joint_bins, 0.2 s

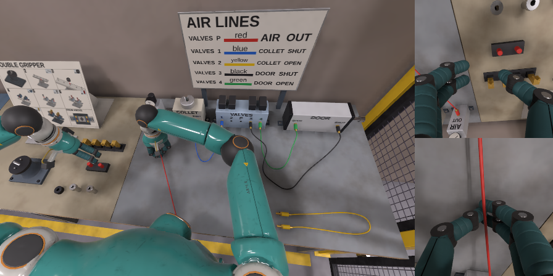R joints 98 15 -64 76 -98 92 143, 448 127 28, -5 10 -99, -44 89 11, 0, tips 0 -4 145, 12 1 146, -12 1 146. L joints 85 105 -49 132 -70 88 132, 348 321 164, 10 -1 -99, 16 99 1, 40, tips 0 29 145, 12 -28 147, -12 -28 146. Torso joints 449. Base. Camera 106 -171 732, 51 14 -85, 13 -99 -8

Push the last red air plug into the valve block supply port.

127 130 128 133 128 129 129 0 128 128 128 128 128 128 128 128 128 128 128 128 128 128 128 128 80 128 128 128 128 128 128 128 128 128 128 128 128 128
